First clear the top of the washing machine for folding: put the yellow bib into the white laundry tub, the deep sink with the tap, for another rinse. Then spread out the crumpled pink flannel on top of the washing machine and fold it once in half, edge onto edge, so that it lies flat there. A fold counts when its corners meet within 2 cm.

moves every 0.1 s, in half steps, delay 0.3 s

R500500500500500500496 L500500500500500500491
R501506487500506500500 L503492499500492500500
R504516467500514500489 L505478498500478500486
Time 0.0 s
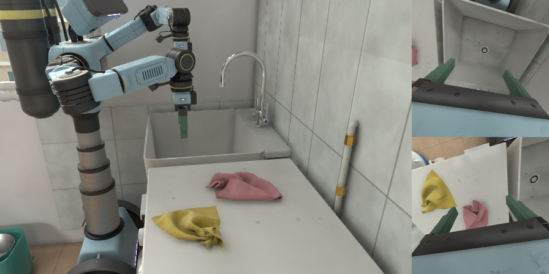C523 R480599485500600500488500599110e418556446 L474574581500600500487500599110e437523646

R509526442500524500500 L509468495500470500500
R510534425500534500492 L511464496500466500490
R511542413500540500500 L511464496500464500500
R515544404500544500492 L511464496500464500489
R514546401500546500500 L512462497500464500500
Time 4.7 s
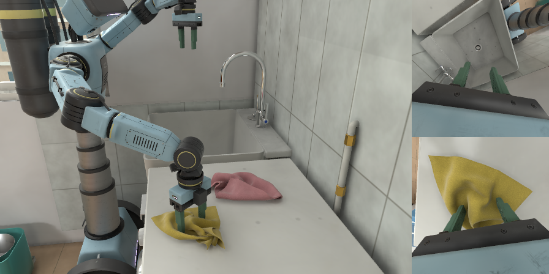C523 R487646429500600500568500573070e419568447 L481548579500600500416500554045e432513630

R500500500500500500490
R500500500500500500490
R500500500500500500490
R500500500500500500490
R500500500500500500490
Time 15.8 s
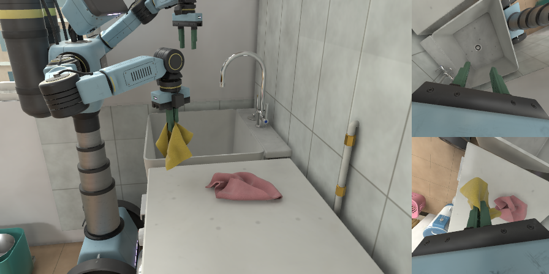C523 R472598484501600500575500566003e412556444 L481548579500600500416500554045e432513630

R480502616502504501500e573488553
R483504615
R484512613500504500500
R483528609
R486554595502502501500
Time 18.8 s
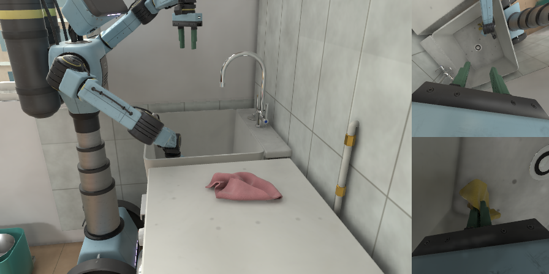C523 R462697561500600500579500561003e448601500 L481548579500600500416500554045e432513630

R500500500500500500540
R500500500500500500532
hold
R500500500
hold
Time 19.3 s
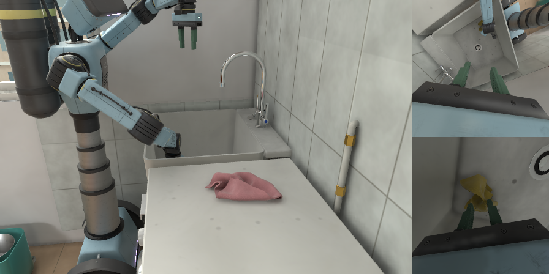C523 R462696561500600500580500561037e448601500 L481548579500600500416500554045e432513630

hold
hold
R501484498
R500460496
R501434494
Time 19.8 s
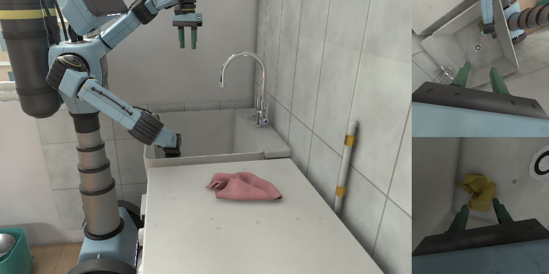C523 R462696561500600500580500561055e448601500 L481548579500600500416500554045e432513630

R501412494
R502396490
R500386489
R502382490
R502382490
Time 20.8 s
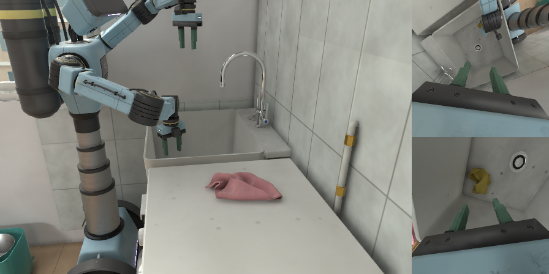C523 R463654558500600501580499560055e452578485 L481548579500600500416500554045e432513630

R537432423499476502490
R548462405499470502500
R553484397500468500495
R554494395500466500500
R554496395498464499495
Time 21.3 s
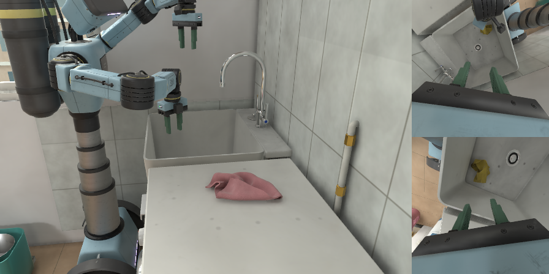C523 R468624545500600500572499569044e448563473 L481548579500600500416500554045e432513631

R555498393498464499500
R555498393498466499496
R554504395498470499500
R553510397500474500500
R549516402500480500500e486496487
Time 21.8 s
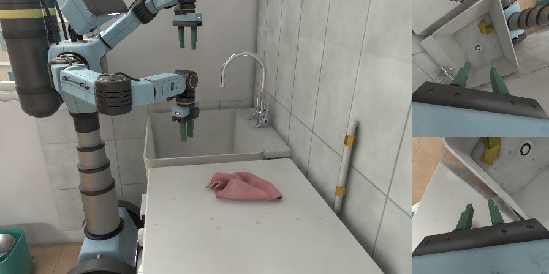C523 R482621516500600501546499589034e435561458 L481548579500600500416500554045e432513631

R546520409498488499500
R540522422498492499500
R532524435
R525522450
R519516463
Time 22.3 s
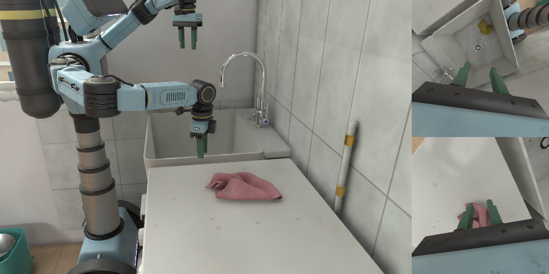C523 R496624489500600501527500596030e430561454 L481548579500600500416500554045e432514630

R513510477
hold
hold
hold
hold
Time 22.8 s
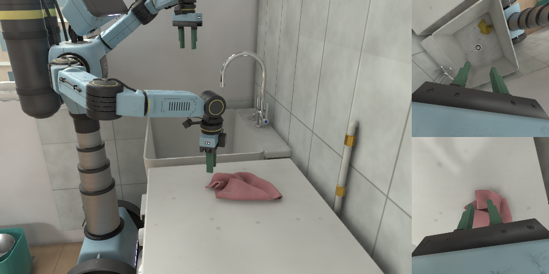C523 R502629476499600500525500597030e432563455 L481548579500600500416500554045e432514630

R500524500501504498500
R500546500500508500500
R501556498500508500500
R502554501
R500550500500502500500
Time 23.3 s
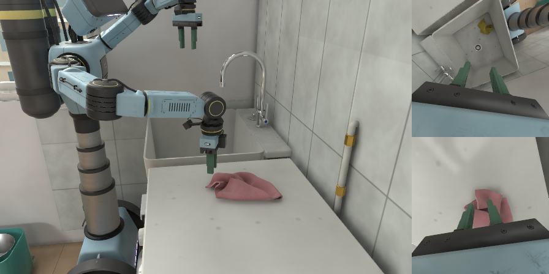C523 R502630476500600500525500597030e431564455 L481548579500600500416500554045e432514630

R500544500
R500534500
R500524500
R498518499
hold
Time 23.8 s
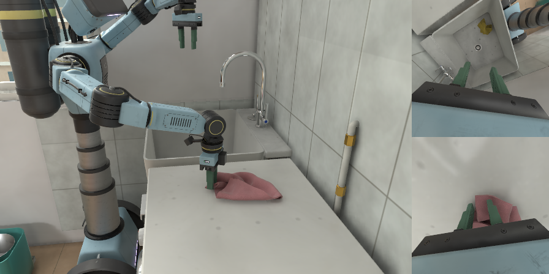C523 R503645475500600500530500595030e433569457 L481548579500600500416500554045e432514630

hold
R498514499
R498510499
hold
hold
hold
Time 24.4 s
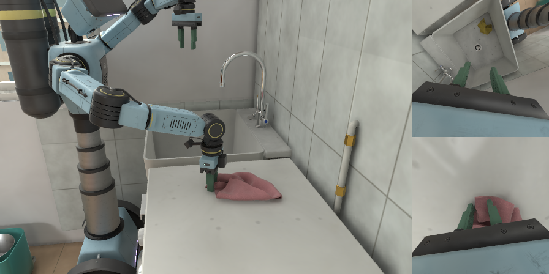C523 R503646476501600501530499595030e433570457 L481548579500600500416500554045e432514630

R498510499499500502490
R498510499499500502490
R499510497497500501490
R497510497497500501490
R497510497497500501494
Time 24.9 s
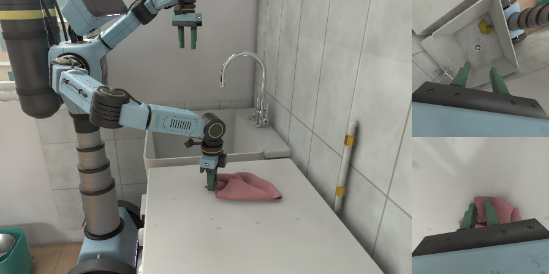C523 R503646476501600501530499595020e433570457 L481548579500600500416500554045e432514630

R497510497499500502494
hold
hold
hold
hold
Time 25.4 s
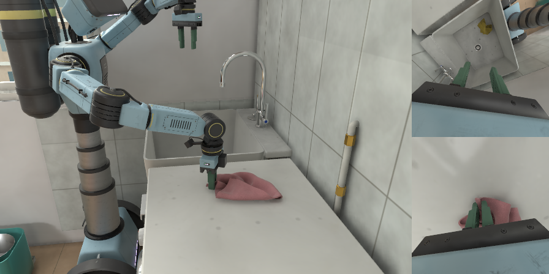C523 R503646476501600501530499595008e433570457 L481548579500600500416500554045e432514630

R495486498
R492460499
R492428503
R491414505
R494442504 Le509508504
R497482501 Le516520507
Le519528506
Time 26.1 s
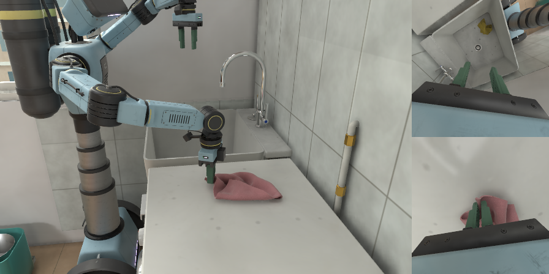C523 R501638476500600501530499595006e431567455 L481548578500600500416500554045e432514630

Le518530504
Le517530501
R497490501500504500500 L497504497e515530500
R489450506500516500500 L492520483493494501500
R479412512500528500500 L484534467484488501500
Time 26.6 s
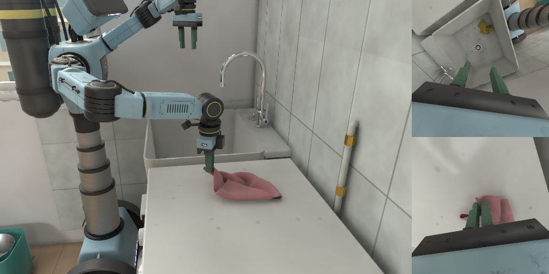C523 R501631477500600501530499595006e430564454 L481548579500600500416500554045e435519631

R473412516499542502500 L475548453477484503500
R471430520499552502500 L469562442472480503500
R472444518500556500500e486476492 L469572433470478504500
R473450516500556500500 L466574425465476504500
R471452515499556502500 L467576423463474503500
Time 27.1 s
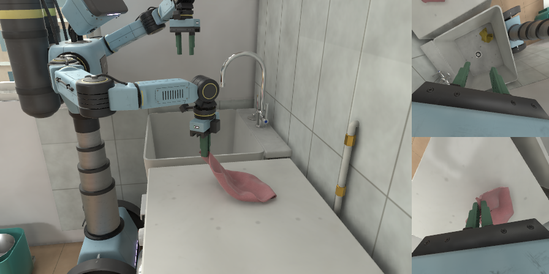C523 R497616479500600500549500587006e427560452 L478555572499599489412504547045e440527636

R472452518502556501500 L468576426461472504500
R472452518502556501490 L471574428458470505500
R472452518500556500500 L475570429456468504500
R473452516499556502500 L478568433456468504500
R473452516500556500500 L481566441456468504500
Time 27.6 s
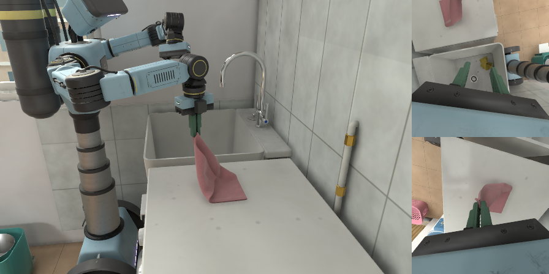C523 R489601484500600500587500550004e423555449 L469576552503591459403513522045e444543644

R472452518500556500500 L484562449455468502500
R472452518502556501500 L486556458457470502500
R472452518502556501500 L489552466459472503500e487612505
R475456517499554502500 L491546472462474502500e476628500
R478462514499546502500 L492536479468476503500e470614498
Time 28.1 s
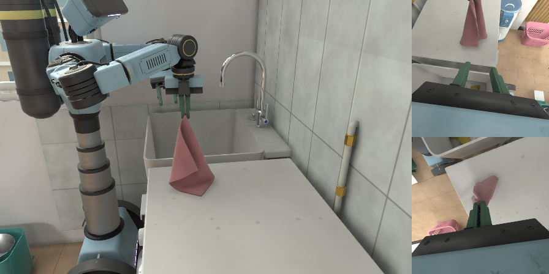C523 R481588489501600500600499499004e421552449 L463594535517568429402511487045e446561648

R482472510500534500500 L495526487477482503500
R491484505500518500500 L499512493
L501504498
hold
L502502501500500500500
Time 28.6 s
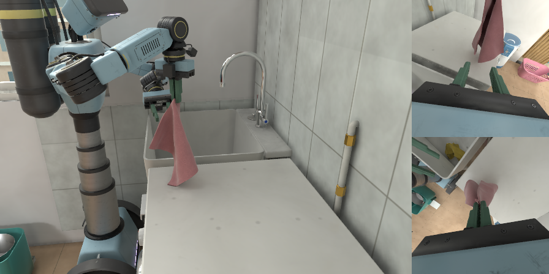C523 R475577493501600500590500456004e421549449 L460605528533544416407500463045e440590648

hold
R500500500500502500500
hold
hold
hold
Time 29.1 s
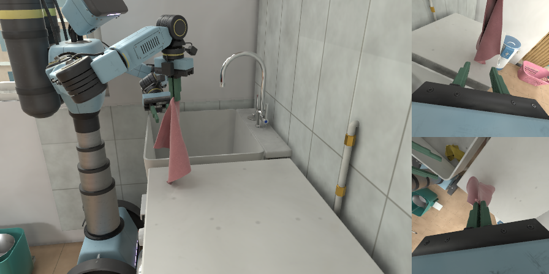C523 R475576493500600500589500454004e421548449 L460605528534543416407500463045e439591648

hold
hold
hold
hold
hold
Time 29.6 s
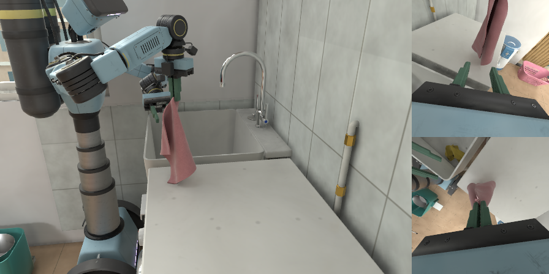C523 R475576493500600500589500453004e421548449 L460605528534543416407500463045e439591648

hold
hold
hold
hold
hold
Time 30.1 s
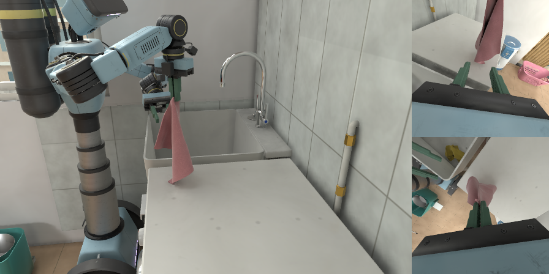C523 R475576493500600500589500453004e421548449 L460605528534543416407500463045e439591648

hold
hold
hold
hold
hold
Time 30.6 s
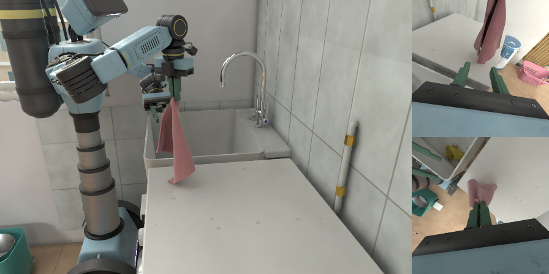C523 R475576493500600500589500453004e421548449 L460605528534543416407500463045e439591648

hold
hold
hold
hold
hold
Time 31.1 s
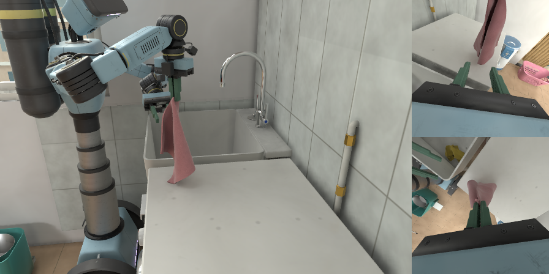C523 R475576493500600500589500453004e421548449 L460605528534543416407500463045e439591648

hold
hold
hold
hold
hold
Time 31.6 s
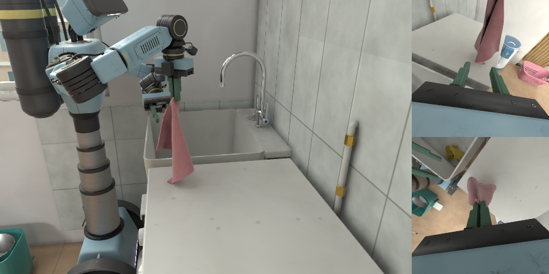C523 R475576493500600500589500453004e421548449 L460605528534543416407500463045e439591648

hold
hold
hold
hold
hold
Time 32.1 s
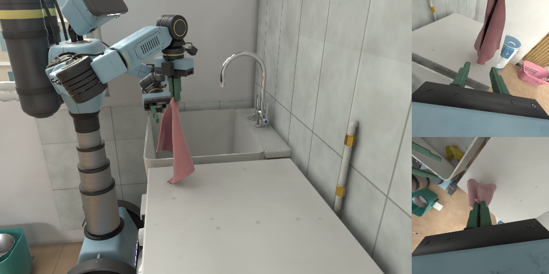C523 R475576493500600500589500453004e421548449 L460605528534543416407500463045e439591648

hold
hold
hold
hold
hold
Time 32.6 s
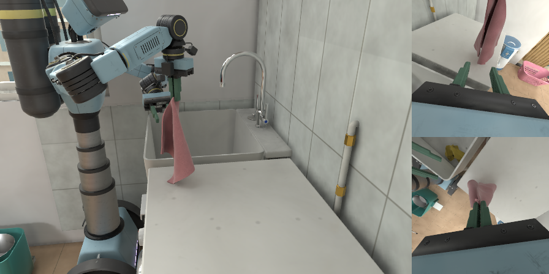C523 R475576493500600500589500453004e421548449 L460605528534543416407500463045e439591648

hold
hold
hold
hold
hold
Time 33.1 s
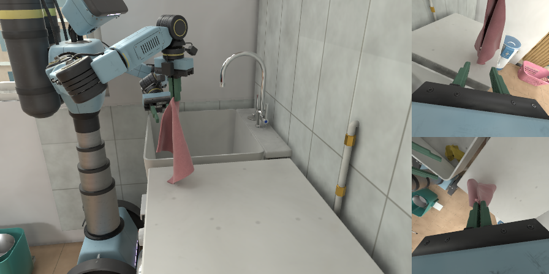C523 R475576493500600500589500453004e421548449 L460605528534543416407500463045e439591648

hold
hold
hold
hold
hold
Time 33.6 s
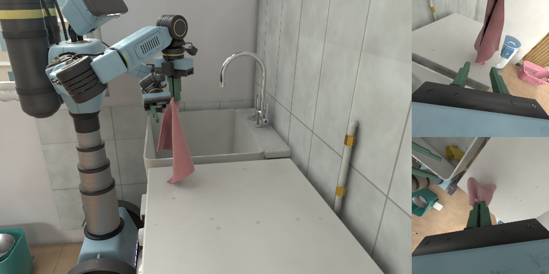C523 R475576493500600500589500453004e421548449 L460605528534543416407500463045e439591648

hold
hold
hold
hold
hold
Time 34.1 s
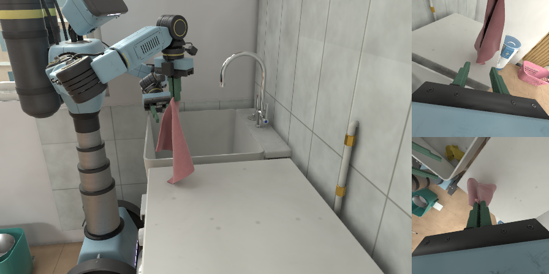C523 R475576493500600500589500453004e421548449 L460605528534543416407500463045e439591648

hold
hold
hold
hold
hold
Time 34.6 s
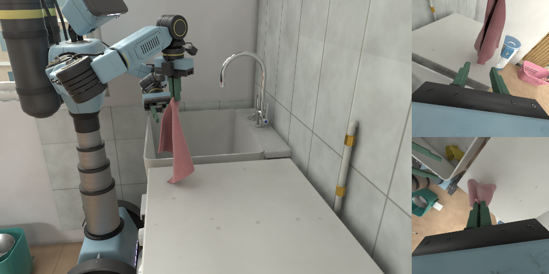C523 R475576493500600500589500453004e421548449 L460605528534543416407500463045e439591648

hold
R500500500500502500500
R500500500500514500500
R500500500500528500500
R498500499500540500500
R498500499500548500500
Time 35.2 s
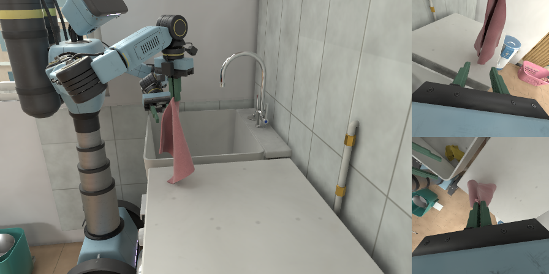C523 R475576493500600500588500453004e421548449 L460605528534543416407500463045e439591648

R498500499500556500500
R498500499500562500500
R498500499500566500500
R498500499500570500500e495494498
R498500499500574500500
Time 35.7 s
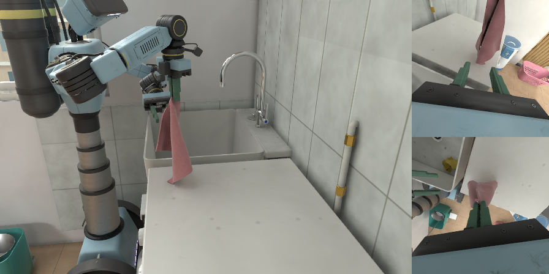C523 R474576493500600500563500423004e421549449 L460605528534543416407500463045e439591648

R498498499500576500500
R498500499500578500500
R499500497500580500500
R499500497500580500500
R498500499500578500500
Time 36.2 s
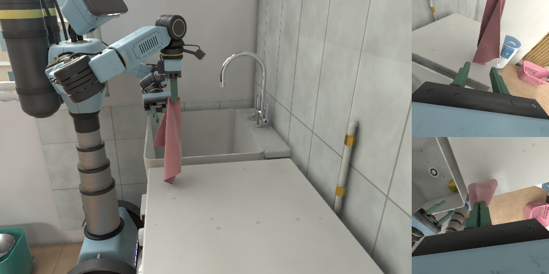C523 R474576493500600500501500400004e420548448 L460605528534543416407500463045e439591648

R498500499500574500500e495496498
R498500499500572500500 L503500497500500500497
R498498499500570500500 L519508487502498501500
R498500499500564500500 L535516476505496502500
R498500499500558500500 L544518472507494503497
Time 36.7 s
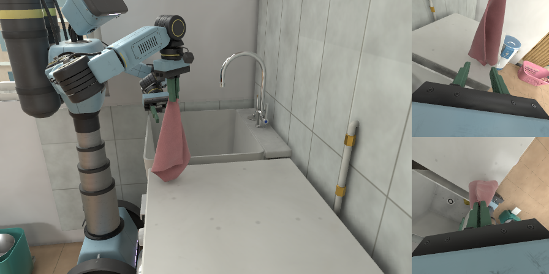C523 R473576492500600500434500425004e419548448 L460606528534543416407500463045e439591648

R498500499502552501500 L546518471509494504496
R498500499502544501500 L540516474507496503500
R498500499500536500500 L531512481505496502500
R500500500500520500500 L515508491
L503502497
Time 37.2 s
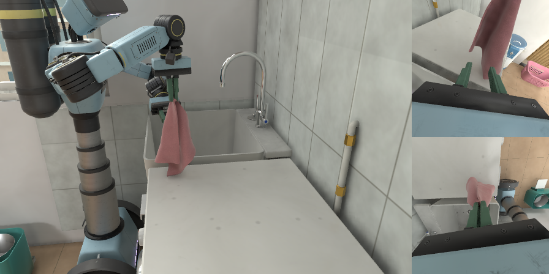C523 R473576492500600500403500474004e419548448 L470609522536548420409500459038e441588640

hold
hold
hold
hold
hold
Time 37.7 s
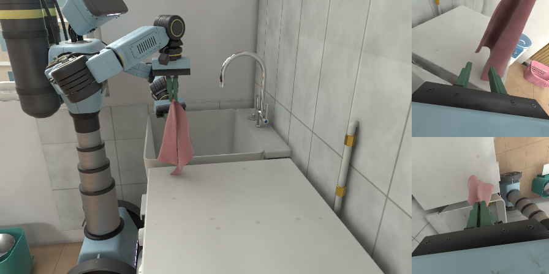C523 R473576492500600500400500491004e419548448 L474611519536550422409500458038e442587636

hold
hold
hold
hold
hold
